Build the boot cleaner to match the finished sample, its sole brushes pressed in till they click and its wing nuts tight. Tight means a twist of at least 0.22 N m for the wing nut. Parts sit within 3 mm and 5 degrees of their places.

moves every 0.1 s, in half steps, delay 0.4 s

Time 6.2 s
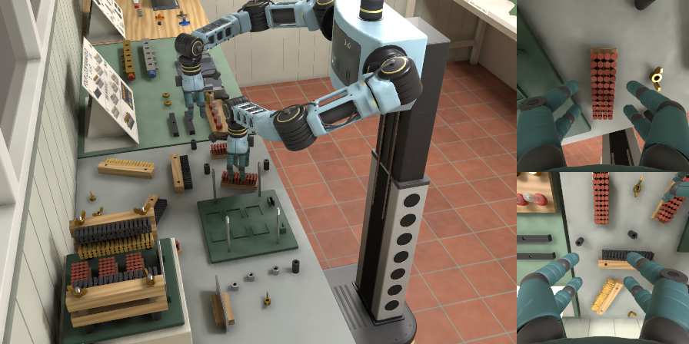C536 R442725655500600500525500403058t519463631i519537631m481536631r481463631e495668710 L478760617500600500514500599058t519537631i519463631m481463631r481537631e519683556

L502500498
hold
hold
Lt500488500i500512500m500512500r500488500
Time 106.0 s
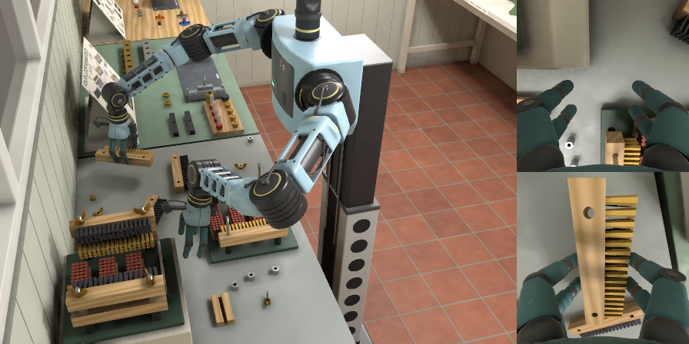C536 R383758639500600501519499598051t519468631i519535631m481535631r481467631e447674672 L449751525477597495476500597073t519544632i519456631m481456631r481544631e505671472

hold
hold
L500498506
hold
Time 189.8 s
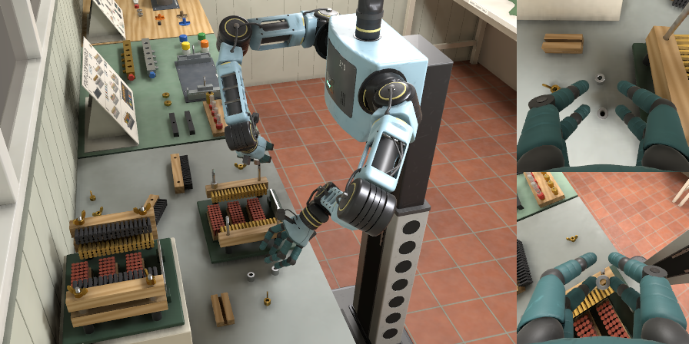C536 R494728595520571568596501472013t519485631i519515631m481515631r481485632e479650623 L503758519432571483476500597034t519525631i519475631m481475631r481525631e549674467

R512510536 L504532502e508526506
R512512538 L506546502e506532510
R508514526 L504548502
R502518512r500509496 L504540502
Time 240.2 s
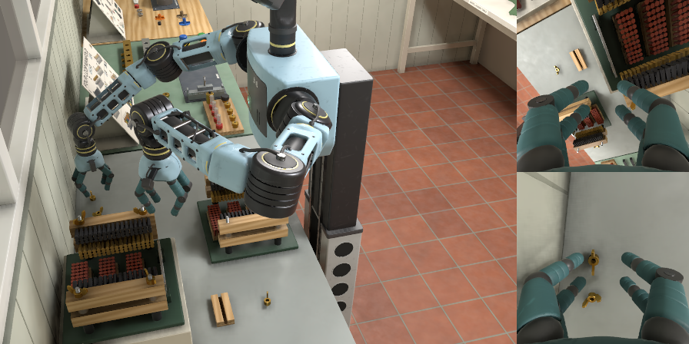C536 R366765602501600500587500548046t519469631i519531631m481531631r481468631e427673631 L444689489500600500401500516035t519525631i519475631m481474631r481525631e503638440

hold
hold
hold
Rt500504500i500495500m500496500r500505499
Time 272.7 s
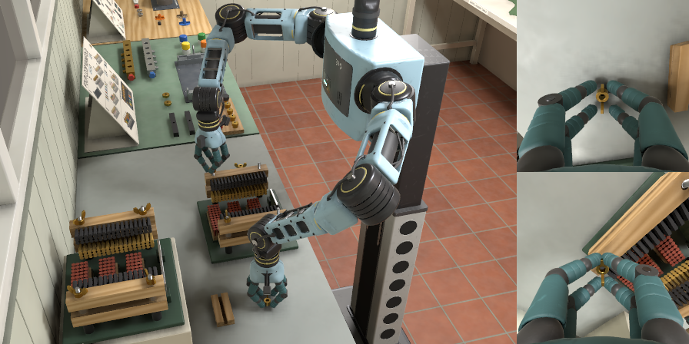C536 R461736589502600499585498448000t519492630i519506630m481507631r481493630e476655660 L499770493500600500400500501010t519511631i519486631m481485631r481516631e548663464

Lt500500499i500500499m500505500r500496500
R502504502 L502494502t500497499i500503499m500501500r500499500
R502508502 L502484502t500489495i500516493m500513493r500487494
R502512502 L502468502t500481490i500528485m500525484r500475485
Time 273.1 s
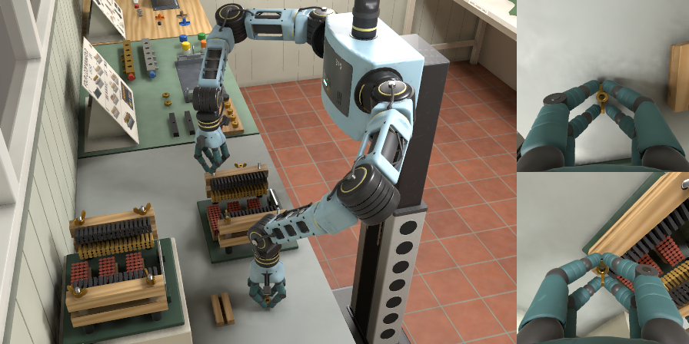C536 R461736589502600499585498448000t519492630i519506630m481507631r481493630e476655660 L499770493500600500400500501001t519506632i519489632m481491631r481511631e548663464

R502512502 L502454502t500477486i500534478m500532477r500468478
L502444502r500469479
R502504502 L502446502m500530479r500470480
L502460502
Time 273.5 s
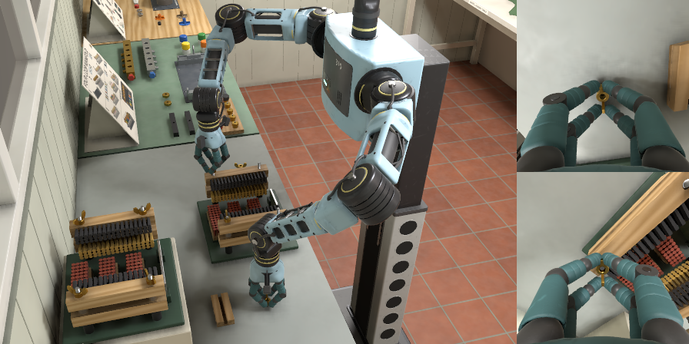C536 R461736589502600499585498448000t519492630i519506630m481507631r481493630e476655660 L500769493500600500400500501001t519506631i519489631m481492632r481510631e549663464

hold
hold
hold
hold
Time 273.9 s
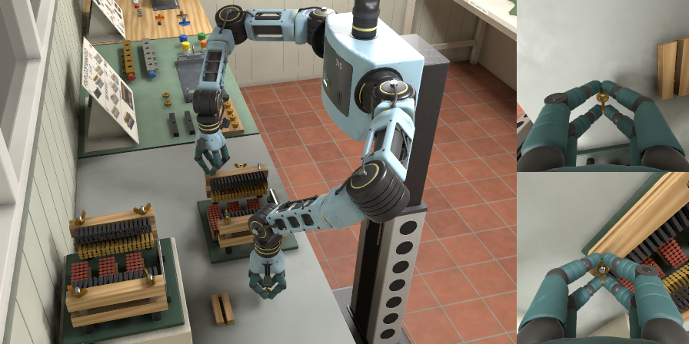C536 R461738589502600499585498448000t519492630i519506630m481507631r481493630e476656660 L500761493500600500400500501000t519505631i519491631m481494630r481508630e553660462

Rt500509496i500483490m500482490r500517491 L500476518500474500500
R502498502t500501500i500500499m500500499r500501500 L500454538500448500500e496488500
Rt500498500i500502500m500502500r500498500 L500432568500430500500e488484502
R502496502t500496500i500504500m500504500r500496500 L502422596500426500500e474484506
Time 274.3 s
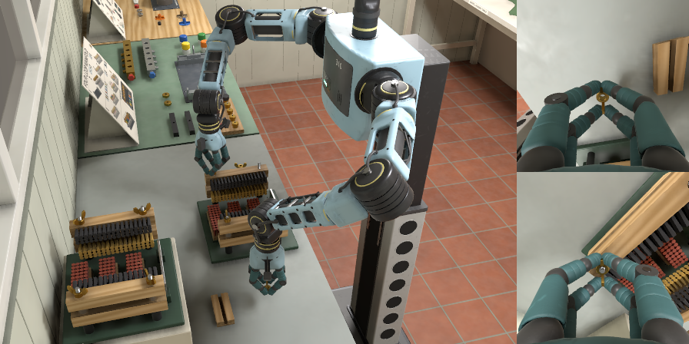C536 R461738589502600499585498448000t519492630i519506630m481507631r481493630e476656660 L500758493500600500400500501000t519505631i519491631m481494630r481508630e554659462

R502488502t500489500i500512500m500512500r500489500 L507418620500430500500e454482514
R504478504t500476501i500525500m500524500r500475500 L511418634500432500500
R510470520t500473501i500529500m500528500r500472500 L515420646500436500500
R520468544t500482500i500521500 L517426652502440500500
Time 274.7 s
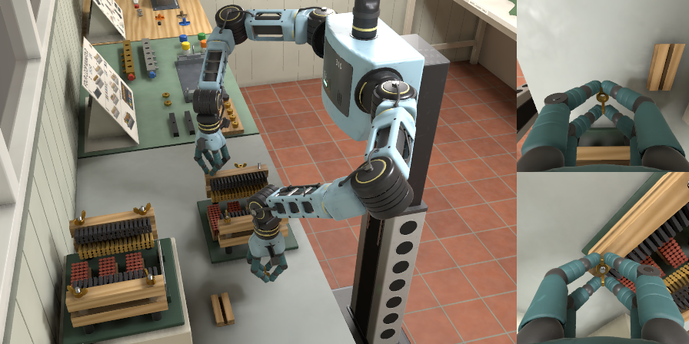C536 R461738589502600499585498448002t519490630i519508631m481509631r481491631e476656660 L499751500500600500404500473000t519505631i519491631m481494630r481508630e554657462

R534488582 L517438646502444500500
R547514618500504500500r500496500e548494604 L517452634502450500500e404492560
R555544640500524500500t500499500 L516474606502458500500e422498556
R557562646500548500500 L512492576502466500500
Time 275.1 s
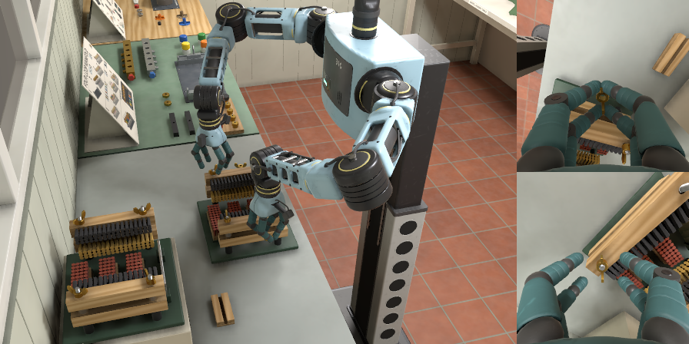C536 R462734591502600499585498448052t519465631i519533631m481533631r481467631e476654661 L501737522499600499422499438000t519505631i519491631m481494630r481508630e545655464

R557576642502572500500 L508502542502478498500
R553584636502588500500
R545586620504596500500
R538582602502596500500
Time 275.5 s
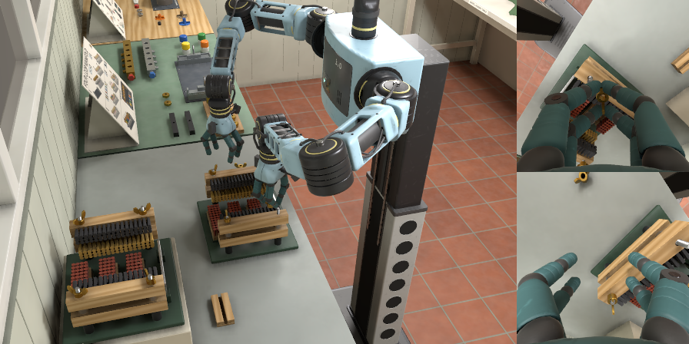C536 R469737610501600498581498442063t519460631i519539631m481540631r481460631e483653677 L503730543499600499442499418000t519505631i519491631m481494630r481508630e529654473

R528568574502586500500
R518552550502570500500 L502500500
R510532526502546500500
hold
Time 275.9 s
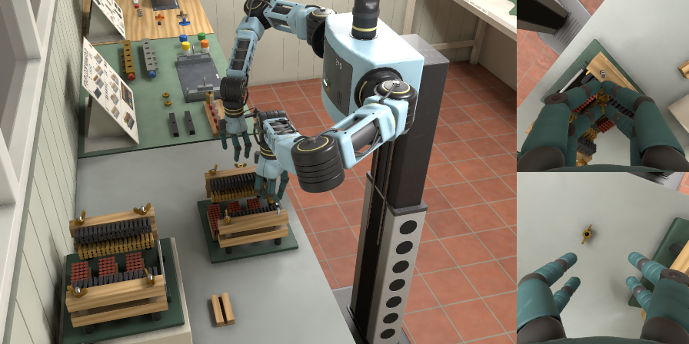C536 R476749630500600498549498413063t519460631i519540631m481540631r481460631e498658695 L503730547500600500448500414000t519505631i519491631m481494630r481508630e525655477

hold
hold
Lm500531478
hold
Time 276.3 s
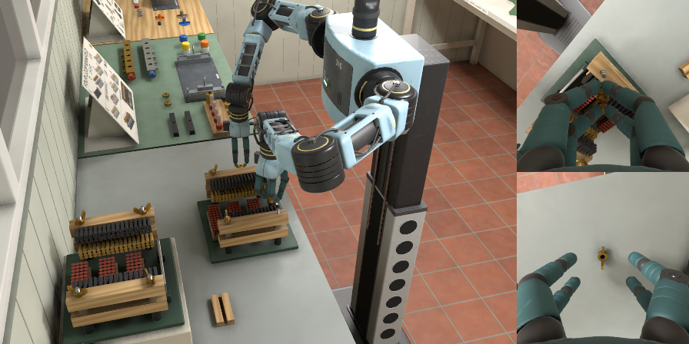C536 R479760641500600499506499400063t519460631i519540631m481540631r481460631e504661699 L503730547500600500448500414000t519505631i519491631m481494630r481508630e525655477

R502498500
hold
L504500496
hold
Lt500479488
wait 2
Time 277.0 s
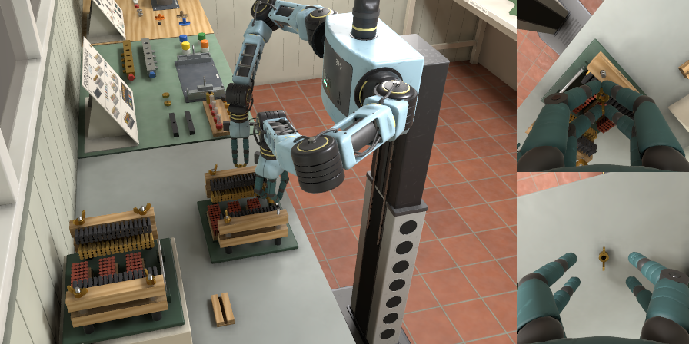C536 R479760641500600500505500400063t519460631i519540631m481540631r481460631e504661699 L503730547500600500448500414000t519505631i519491631m481494630r481508630e525655477

R502516498502502500500t500512500i500488500m500488500r500512500 L518504488502500500500
R502534496502506500500 L532510480504500500500
R502544496t500512500i500488500m500488500r500512500 L532514480
R502544496t500503499i500495499m500495499r500505499 L520516486
R502536498t500511497i500484496m500484496r500516496e492520490 L508518494
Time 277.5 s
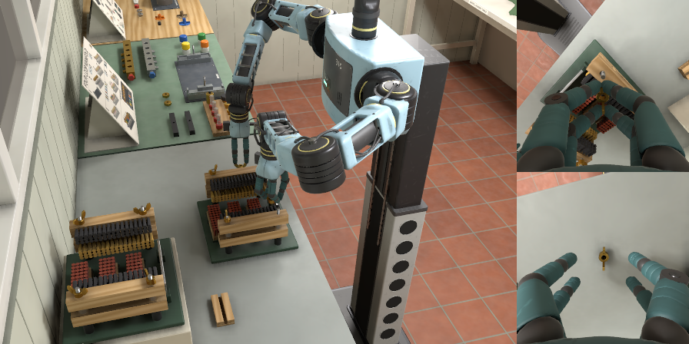C536 R479760641500600500504500400062t519461631i519539631m481540631r481461631e504661699 L503730547500600500448500414000t519505631i519491631m481494630r481508630e525655476

R500526500t500503499i500495499m500495499r500506499e498522492 L504520498
Rt500510498i500485496m500485496r500515496 L502516500
Rt500497502i500504502m500504502r500496502
Ri500506502r500494502
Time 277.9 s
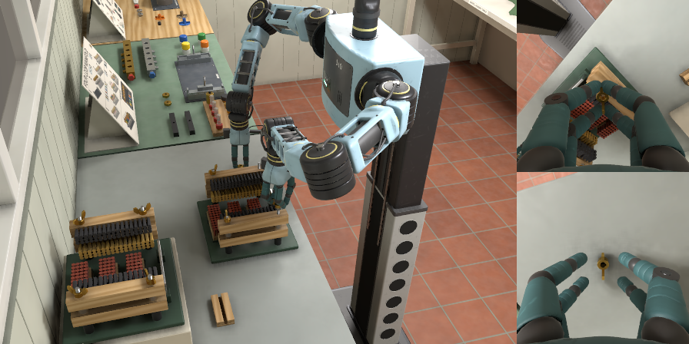C536 R479767641500600501502501400037t519473631i519527631m481527631r481473631e501664696 L508733544500600502448502414000t519505631i519491631m481494630r481508630e529656473

hold
hold
hold
Rt500505500i500495500m500495500r500505500 Li500532479m500531477r500470479
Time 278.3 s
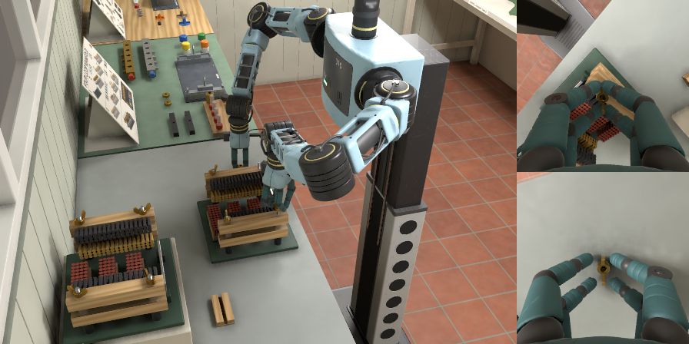C536 R479770641500600500502500400023t519479630i519518630m481519629r481482630e501666695 L508735544500600502448502414000t519505631i519491631m481494630r481508630e529657473

Ri500495500m500495500r500505500
Rt500505500i500495500m500495500r500505500
Rt500505500i500495500m500495500r500505500
Rt500505500i500495500m500495500r500505500
Rt500505500i500495500m500495500r500505500
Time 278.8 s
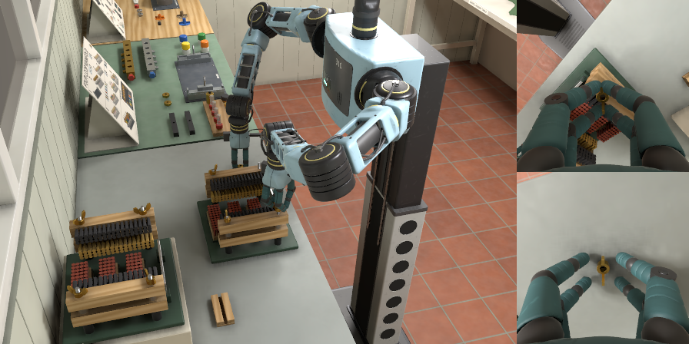C536 R479770641500600500502500400030t519477631i519523631m481523631r481477631e501666695 L508735544500600502448502414000t519505631i519491631m481494630r481508630e529657473

Rt500505500i500495500m500495500r500505500
Rt500505500i500495500m500495500r500505500
Rt500505500i500495500m500495500r500505500
Rt500505500i500495500m500495500r500505500
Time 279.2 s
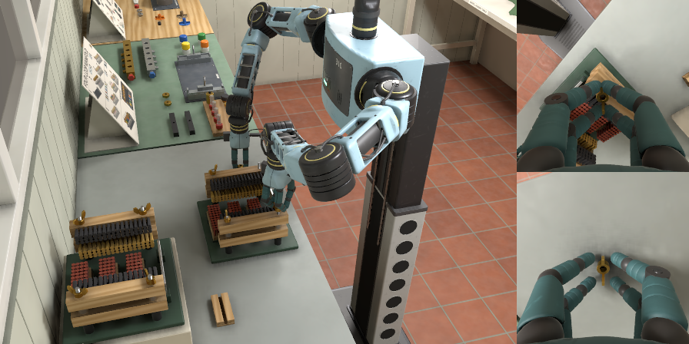C536 R479770641500600500502500400017t519484631i519517631m481517631r481484631e501666695 L508735544500600502448502414000t519505631i519491631m481494630r481508630e529657473

Rt500505500i500495500m500495500r500505500
Rt500501500i500499500m500495500r500505500
R502496498t500505498i500492497m500493497r500508497 L502502500
R504490498t500514493i500480489m500480489r500520489 L502506500
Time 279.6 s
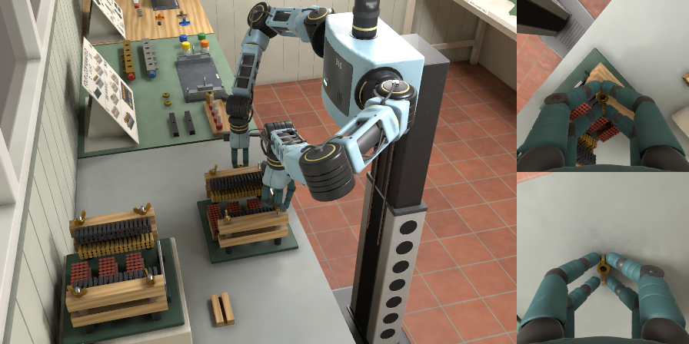C536 R479770641500600500502500400005t519490631i519511631m481511631r481489631e501666695 L508735544500600502448502414000t519505631i519491631m481494630r481508630e529657473

R502478498t500521487i500469480m500470479r500530479 L502510500
R502460500t500522486i500468478m500469477r500532477 L502514500
R502448500t500521487m500469478r500531478 L502512500
R502444500t500520488
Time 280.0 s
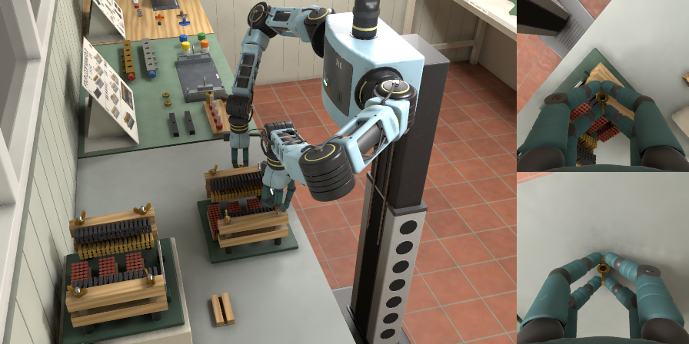C536 R479769641500600500502500400000t519493631i519509631m481508632r481492632e501666695 L508735544500600502448502414000t519505631i519491631m481494630r481508630e529657473

R502454500
R502472498
hold
hold
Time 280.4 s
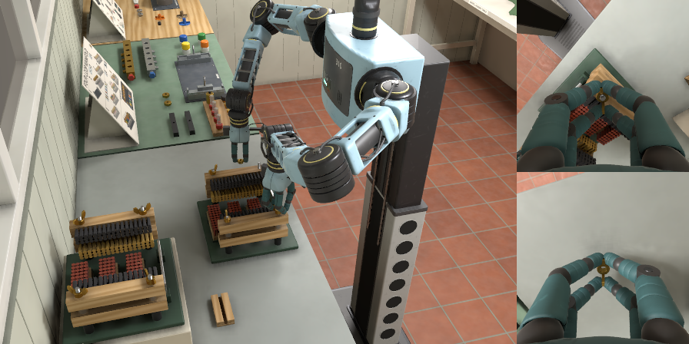C536 R479763641500600500502500400000t519494630i519508631m481507631r481493631e503664698 L508737544500600502448502414000t519505631i519491631m481494630r481508630e529658474

hold
R502478484500478500500 Lt499484492i500525486m500525484r500476485
R504458462500456500500 L502498498t500494498i500509496m500509496r500491496
R508432430500432500500 Lt500501500i500499500m500499500r500501500
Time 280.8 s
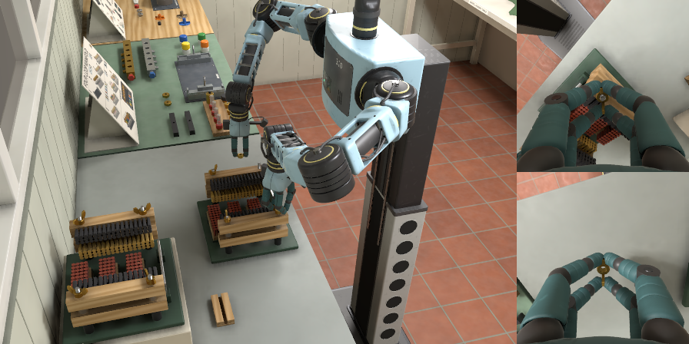C536 R479758641500600500502500400000t519494630i519508631m481507631r481493631e505662699 L508737544501600501448502414000t519505631i519491631m481494630r481508630e529658474

R514416404500420500500e448488464 L500496498t500503500i500497500m500497500r500503500
R523408384500410500500e428484442 L502490500t500505500i500495500m500496500r500505500
R529408372500406500500 L502480500500496500500t500517499i500483499m500483499r500518500
R537412366500402500500 L502472498500472500500t500526500i500473500m500472500r500528501
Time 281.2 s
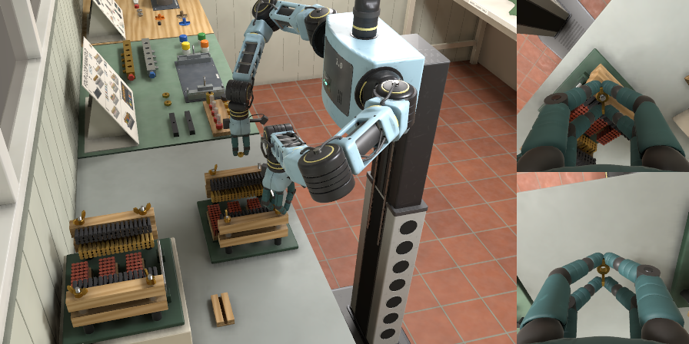C536 R479754637500600500517500401000t519494630i519508631m481507631r481493631e505662699 L508737544501600501448501414000t519506631i519490631m481493631r481509630e529658474

R543420366500402498500 L502468498500446500500t500527500i500476500m500473500r500525500
R549438376500408498500 L502472500500418500500i500485500r500515500
R548458392500418498500e436486392 L500478500500402500500
R542484420500446500500 L500484500500392500500
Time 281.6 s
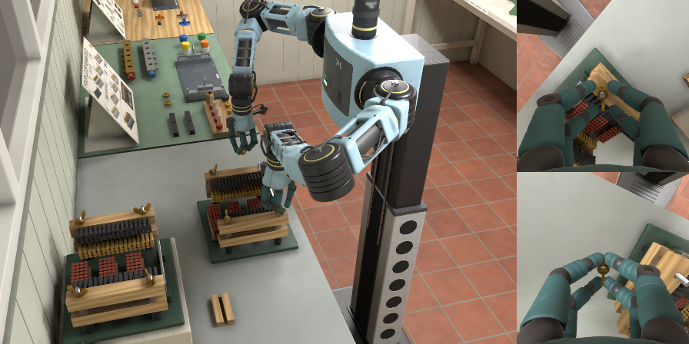C536 R483739618500600500564500423000t519494630i519508631m481507631r481493631e494659691 L507735544500600501450501414022t519518631i519479631m481483631r481520631e529658474

R532502446 L500488500500390500500e504506498
R520508472498492500500 L500490502500390502500e502502498
L500492504500390500500
L500492504500390500500
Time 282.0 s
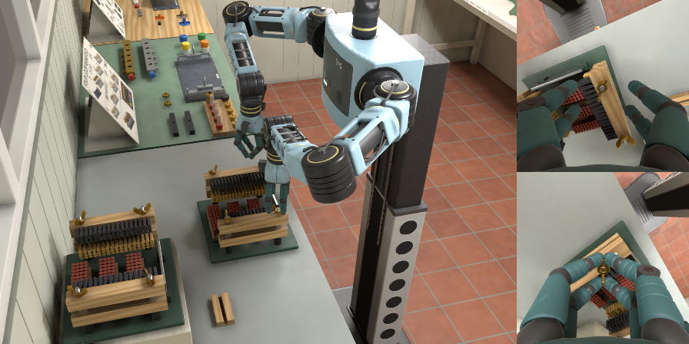C536 R490729598500600501594500465000t519494630i519508631m481507631r481493631e481657673 L507731544500600501494501400063t519539631i519461631m481461631r481539631e530657473

L502492502500388500500
L502494502500388500500
L504492500500388500500
L504492502502390500500e502506500
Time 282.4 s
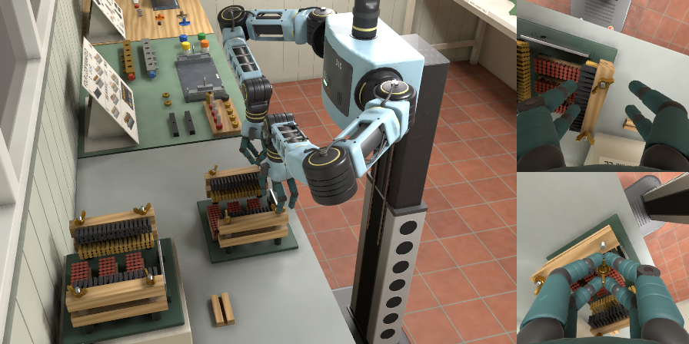C536 R493730592500600501596500472000t519494630i519508631m481507631r481493631e478658665 L507729544499600501556501417064t519540631i519460631m481460631r481539631e531658472

Rt500519489i500468478 L504492502500390500500
L504492502500390500500
L506490502500388500500
L506490502502388500500
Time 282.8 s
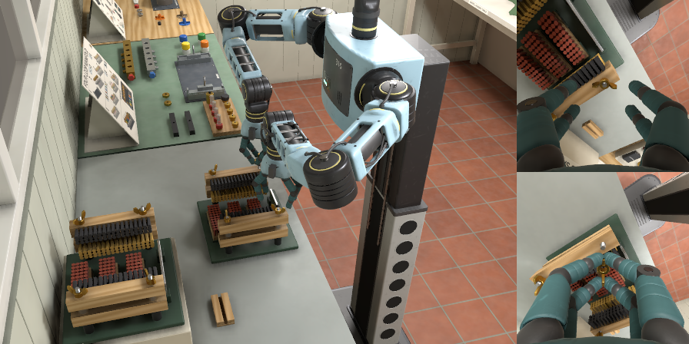C536 R493730592500600500596500472000t519494630i519508631m481507631r481493631e478658665 L507728544499600500595501469064t519540631i519460631m481460631r481539631e531661473

L506490500502388500500
L506492500500390500500e504508498
L506494500500396500500e502504500
L506496502500426500500
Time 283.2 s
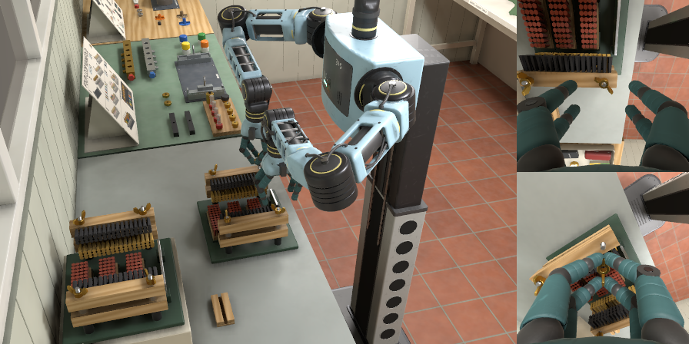C536 R493730592500600500596500472000t519494630i519508631m481507631r481493631e478658665 L507727544499600500595501533064t519540631i519460631m481460631r481539631e531662473

L504498502500460500500
hold
hold
hold
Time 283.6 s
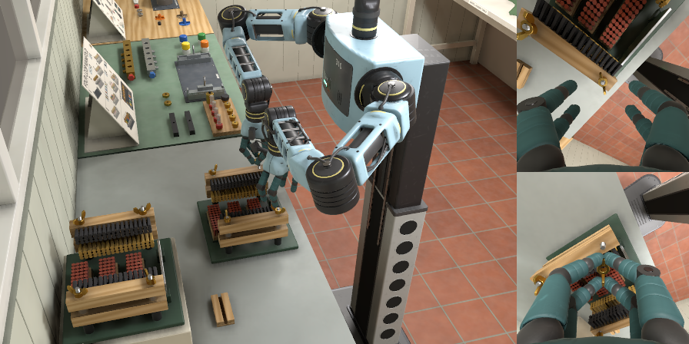C536 R493730592500600500596500472000t519494630i519508631m481507631r481493631e478658665 L508725544500600500557500582064t519540631i519460631m481460631r481539631e532664472

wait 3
L502498502
hold
hold
R510504522500500498500 L502500502
R514510538498500496500
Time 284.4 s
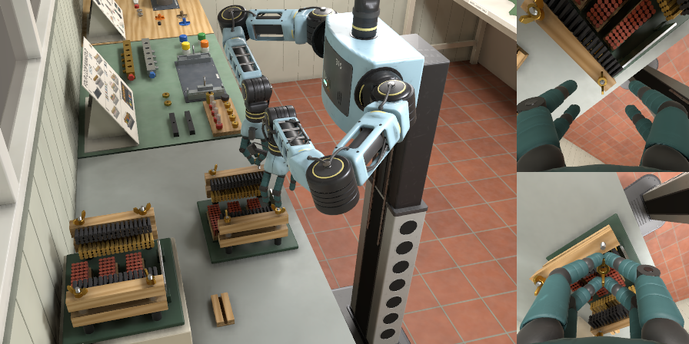C536 R493730592500600500596500472000t519494630i519508631m481507631r481493631e478658665 L508725544500600500548500588064t519540631i519460631m481460631r481539631e532664472

R514514538
R508514524
R504518510
R502520502
R502516498
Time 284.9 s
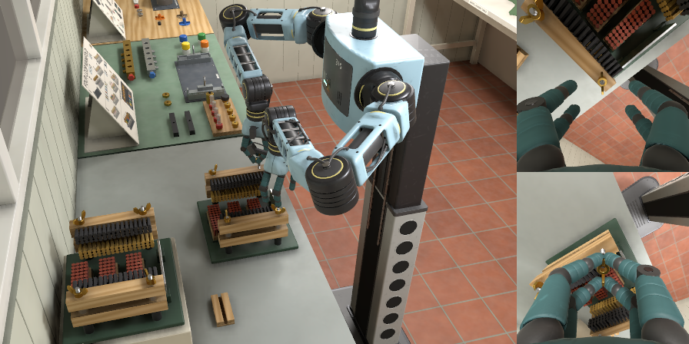C536 R494731596501600500596499472000t519494630i519508631m481507631r481493631e479658668 L508725544500600500548500588064t519540631i519460631m481460631r481539631e532664472

hold
hold
hold
R502504502
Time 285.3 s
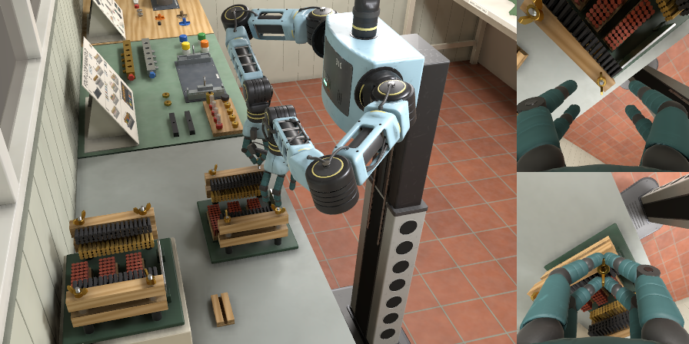C536 R495734598502600499596498472000t519494630i519508631m481507631r481493631e480659671 L508725545500600500548500588064t519540631i519460631m481460631r481539631e532664472

R502508500t500518490i500468477m500469478r500531477
R502512500
R502512500
R502510502
hold
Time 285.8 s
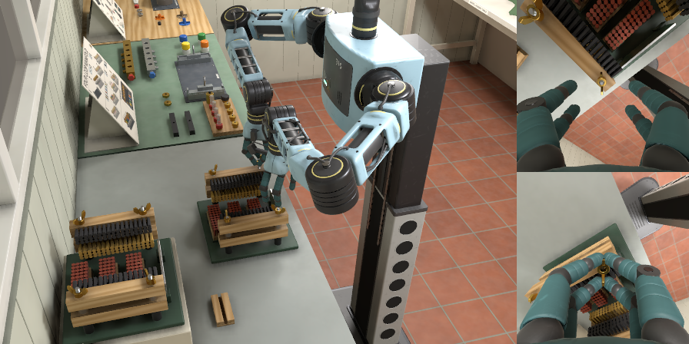C536 R495735598502600499596498472000t519494630i519508631m481507631r481493631e480660670 L508725545500600500548500588064t519540631i519460631m481460631r481539631e532664472

hold
hold
Rt500510496i500482491m500483491r500517491 L498510498t500488500i500512500m500512500r500488500
R502498500t500501500i500501500m500501500r500501500 L496522498
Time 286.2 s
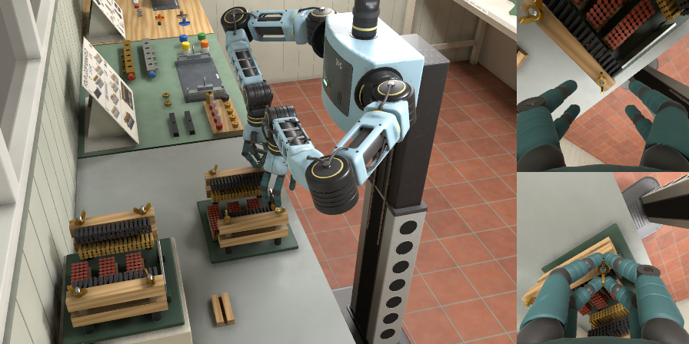C536 R495737598502600499596498472000t519494630i519508631m481507631r481494631e480661670 L508725544500600500548500588064t519540631i519460631m481460631r481539631e532664472

R502496500t500498500i500502500m500502500r500498500 L498532498t500488500i500512500m500512500r500488500
R502494500t500496500i500504500m500504500r500496500 L502532502t500496499i500506499m500506499r500494499
R504488500t500489500i500510500m500509500r500490500 L506522502t500489497i500517496m500517496r500483496
R502480500500494500500t500482500i500517500m500517500r500483500 Lt500496499i500506499m500505499r500494499
R496472498500466500500t500486500i500513500m500513500r500486500 Lt500491498i500513496m500512497r500487496
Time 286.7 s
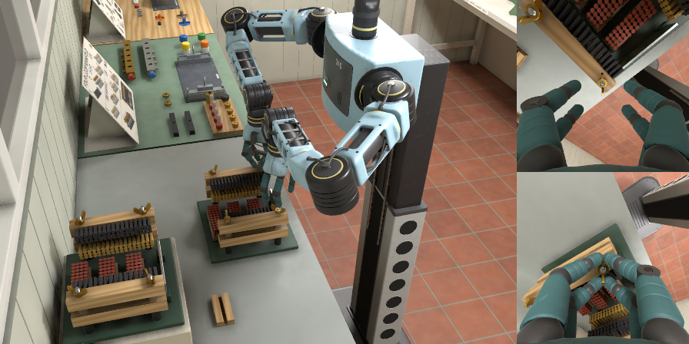C536 R495737598502600499596498472000t519493631i519508631m481508631r481493631e480661670 L508727544500600500548500588047t519531631i519468631m481468631r481532631e532665472

R488466496500432500500t500493500i500507500 Lt500504502i500494502m500494502r500507502
R476470492500400500500e492466488 Li500493502
R466476488500384502500r500499500 Lr500509502
R456482486500376502500 L502500500
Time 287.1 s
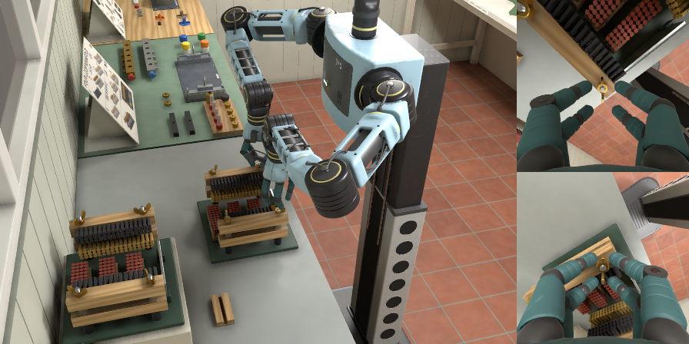C536 R495736598502600499596498472020t519482631i519518631m481517631r481483631e480660670 L508731544500600500548500588024t519521629i519481629m481481629r481519629e532667473

R450486486500374502500 Lt500501500
R446490486500374502500
R444494486500374502500
R442496486500376502500e492486484
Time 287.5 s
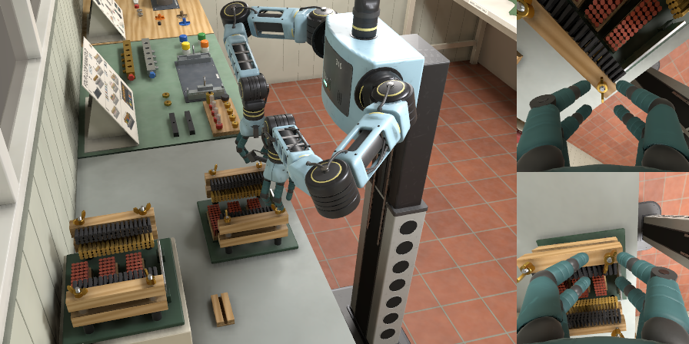C536 R491731597502600500598498521034t519475631i519525631m481525631r481475631e479656669 L508731544500600500548500588032t519524631i519476631m481476631r481524631e532667473

R442498486500376500500e494488482
R440500486498376500500e494488484
R440500486498376500500
R440502488498376502500
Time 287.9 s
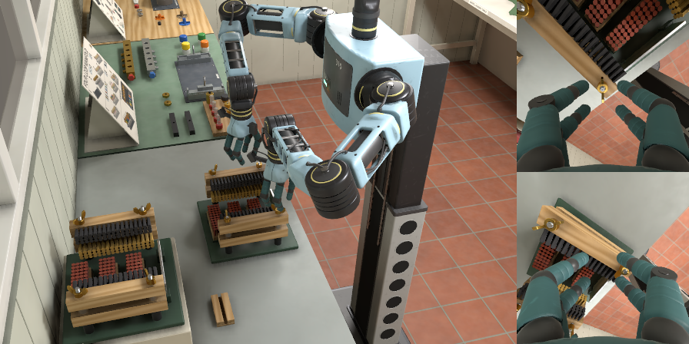C536 R482729594501600501558499581034t519475631i519525631m481525631r481475631e478653667 L508731544500600500548500588034t519525631i519475631m481475631r481526631e532667473

R444504490498376502500
R450510492498374500500
R458512494498380500500
R474508496498414500500
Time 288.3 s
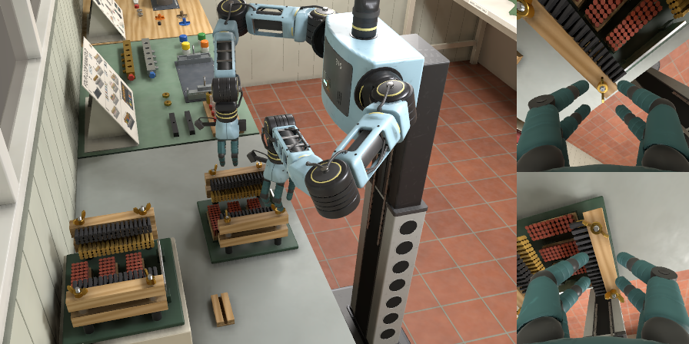C536 R472729591501600501490499599034t519475631i519525631m481525631r481475631e477651664 L508731544500600500548500588034t519525631i519475631m481475631r481526631e532667473

R488504498498454502500
hold
R502500500500496502500
hold
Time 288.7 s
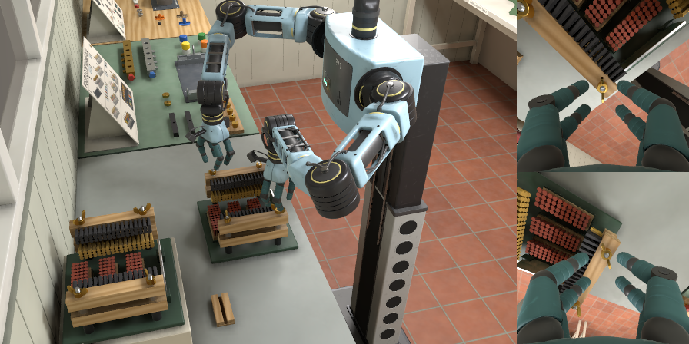C536 R462731589501600501426500568034t519475631i519525631m481525631r481475631e476652661 L508731544500600500548500588034t519525631i519475631m481475631r481526631e532667473

hold
R504506502t500505500i500495500m500495500r500505500 L500508500500498500500t500495500i500505500m500505500r500495500
R504514502500502500500 L498516500500496500500
R504522502500500500500t500505500i500495500m500495500r500505500 L498524502t500495500i500505500m500505500
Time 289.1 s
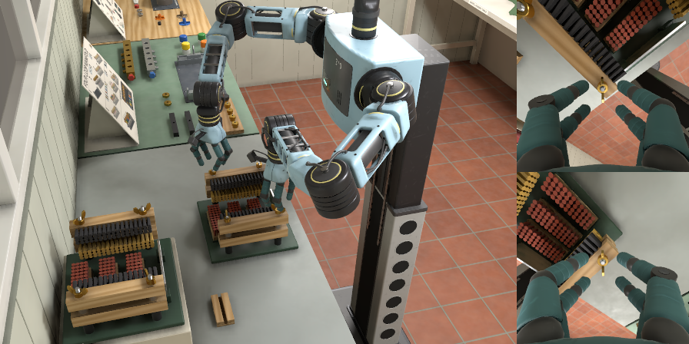C536 R461731589500600500414500551034t519475631i519525631m481525631r481475631e476652660 L508731544500600500548500588034t519525631i519475631m481475631r481526631e533667473

R504524502500498500500t500505500i500495500m500495500r500505500 L500526502500496500500t500495500i500505500m500505500r500495500
R502522502t500505500i500495500m500495500r500505500 L502522502t500495500i500505500m500505500
R502518500t500505500i500495500m500495500r500505500 L502516500t500495500i500505500m500505500r500496500
R502512500t500505500i500495500m500495500r500505500 L502510500t500495500i500505500m500505500r500496500
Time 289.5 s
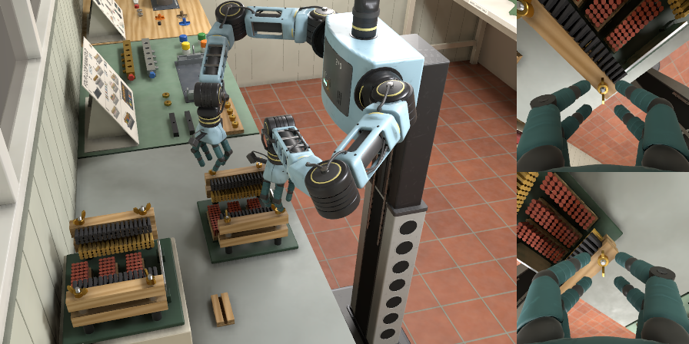C536 R461732589500600500414500551027t519478631i519522631m481522631r481478631e476653660 L508732544500600500547500588028t519522631i519478631m481478631r481523631e533667473

Rt500505500i500495500m500495500r500505500 L502506500t500495500i500505500m500505500r500496500
Rt500505500i500495500m500495500r500505500 Lt500495500i500505500m500505500r500496500
R502500502500508500500t500505500i500495500m500495500r500505500 L502502502500508500500t500495500i500505500m500505500r500496500
R502500502500544500500t500505500i500495500m500495500r500505500e498494494 L502500502500546500500t500495500i500505500m500505500r500496500
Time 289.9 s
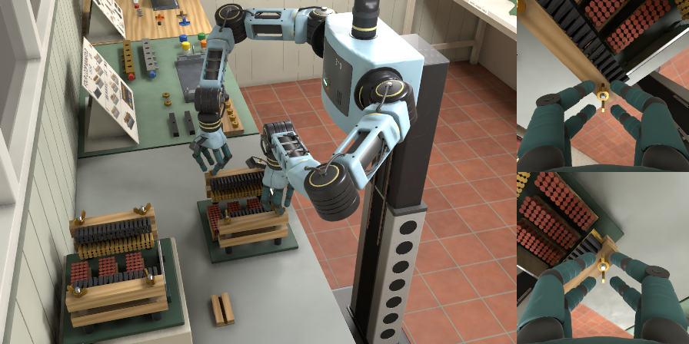C536 R461736589500600500414500551016t519484631i519516631m481517631r481483631e476655660 L507736544500600500546500589016t519516631i519484631m481484631r481518631e533669473

R502500502500588500500t500505500i500495500m500495500r500505500 L502500500500590500500t500494500i500505500m500505500r500496500e492482500
R502500500500620500500t500500499i500497500m500500499r500505500 L502500500500624500500t500500499i500501500m500505500r500496500
R504500500500634500500t500506497i500492496m500492496r500507497 L502500500500638500500t500495497i500509496m500506497r500493497
R504502500500638500500t500514492i500479488m500479488r500518489 L502500500500640500500t500487493i500522488m500517490r500480490e490474500
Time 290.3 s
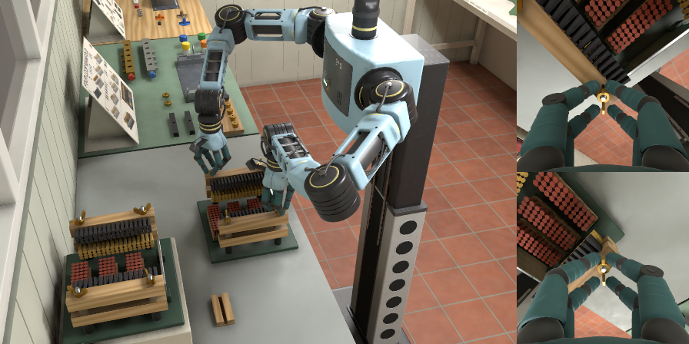C536 R461737589500600500414500552004t519491631i519511631m481511631r481489631e476655659 L507737544500600500547500589004t519510631i519489631m481489631r481513631e533670474

R502500500500638500500t500522488i500470480m500468480r500527481 L502500500500642500500t500479488i500532479m500527481r500470481
R504498500500638502500t500523486i500469478m500467478r500529479 L502498500500642500500t500478487i500533477m500529479r500469479
R504498500500638502500t500522487m500468479r500528480 L502498500500642500500i500532478m500528480r500469480
R504498500500640500500 L502498500500642500500e488472504
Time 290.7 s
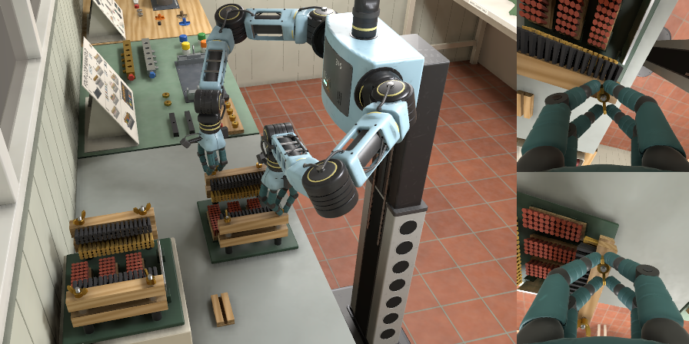C536 R461737589500600500457500590000t519491631i519508632m481510631r481493631e476655659 L507737544500600500589500546001t519507631i519490632m481494631r481511631e531667474

R504498500500640500500 L500498500500642502500
R504498500500640500500r500529480 L500498498500642502500
R504498500500638500500 L500498498498642502500
R504498500500638500500e500504500 L500498500498642500500e486472508
